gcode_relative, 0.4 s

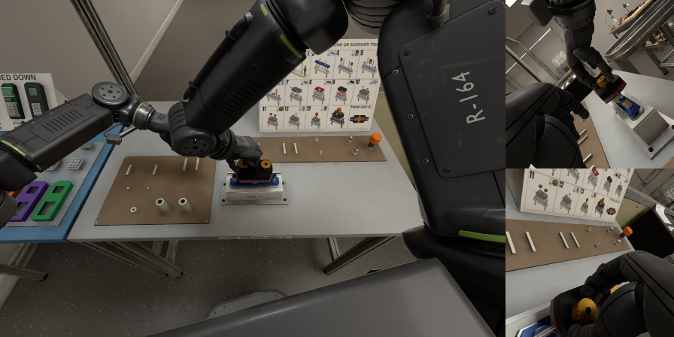R 432 -64 135, 0 -1 -100, 34 -94 1, 29, tips 12 18 104, 20 60 105, 5 59 105, -9 35 48, -18 35 43. L 518 62 133, -15 -40 -90, 32 84 -43, 46, tips 12 1 103, 13 -79 103, 5 -36 62, -8 -33 55, -18 -32 50. Base. Head -13 53. Camera 127 -16 535, 58 -14 -80, -23 -97 0

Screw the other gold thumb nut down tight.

T1 G91 G1 X-0.3 Y0.5 Z0.4 A0.3 B0.2 C46.8 S33.8
T1 M100 (ring) 0.0 -1.0 3.9
T1 M100 (little) 0.4 -2.0 4.9
T2 G91 G1 X-0.4 Y0.0 Z0.2 A0.0 B0.0 C0.0 S45.6
